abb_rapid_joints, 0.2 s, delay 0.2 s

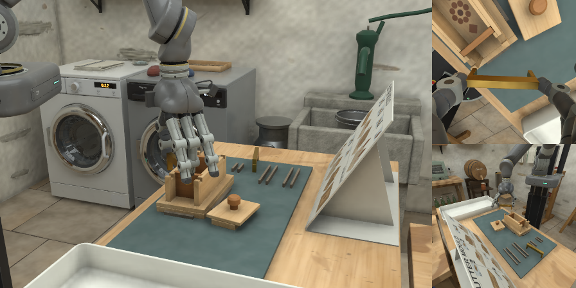R joints -32 41 -55 124 40 48 -12, 485 -113 157, 1 -2 -100, 50 -86 2, 93, tips 0 -61 176, 30 101 173, 0 55 178, -30 98 175. Torso joints 864. Base. Camera 570 -1037 502, 0 95 -32, 100 0 -1
MoveAbsJ [-32.4,41.0,-55.1,124.2,40.1,48.5,-11.7], vmax, fine, tool0;
g_MoveTo 93.4;
Set_thumb [0.0,-61.4,175.8];
Set_index [30.3,101.2,173.4];
Set_middle [0.0,55.3,177.9];
Set_ring [-30.3,97.8,175.0];
Set_torso [863.8];
Set_base [0.0,0.0,0.0];

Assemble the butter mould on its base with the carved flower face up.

MoveAbsJ [-30.0,35.9,-46.7,124.2,33.6,43.4,-31.6], vmax, fine, tool0;
g_MoveTo 78.9;
Set_thumb [0.0,-39.3,174.0];
Set_index [30.3,94.9,176.4];
Set_middle [0.0,21.4,172.9];
Set_ring [-30.3,94.8,176.0];
Set_base [0.1,0.0,0.0];
